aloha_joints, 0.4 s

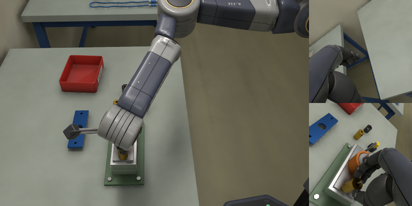R joints 5 89 -109 58 81 -105 149, 541 -129 118, 0 -1 -100, -11 -99 1, 16, tips 12 30 123, 23 61 125, 6 59 125, -10 43 56, -22 42 51. L joints 69 61 -48 123 59 -107 26, 413 304 276, 0 0 -100, -100 0 0, 96, tips 15 12 123, 21 -106 124, 4 -106 125, -13 -107 122, -28 -104 102. Torso joints 612. Base. Camera 540 358 760, -12 -69 -71, -98 18 -1
[1.207, 1.069, -0.839, 2.142, 1.029, -1.866, 0.447, 1.00, 0.015, 0.012, 0.123, 0.021, -0.106, 0.124, 0.004, -0.106, 0.125, -0.013, -0.107, 0.122, -0.028, -0.104, 0.102, 0.080, 1.556, -1.906, 1.012, 1.407, -1.841, 2.596, 0.16, 0.012, 0.030, 0.123, 0.023, 0.061, 0.125, 0.006, 0.059, 0.125, -0.010, 0.043, 0.056, -0.022, 0.042, 0.051, 0.612, 0.000, 0.000, 0.000]

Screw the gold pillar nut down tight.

[1.207, 1.070, -0.837, 2.142, 1.031, -1.867, 0.448, 1.00, 0.015, 0.012, 0.123, 0.021, -0.106, 0.124, 0.004, -0.106, 0.125, -0.013, -0.107, 0.122, -0.028, -0.104, 0.102, 0.146, 1.612, -1.964, 1.213, 1.322, -1.711, 2.438, 0.24, 0.013, 0.024, 0.124, 0.023, 0.065, 0.125, 0.006, 0.063, 0.125, -0.010, 0.043, 0.055, -0.022, 0.042, 0.051, 0.611, 0.000, 0.000, 0.000]
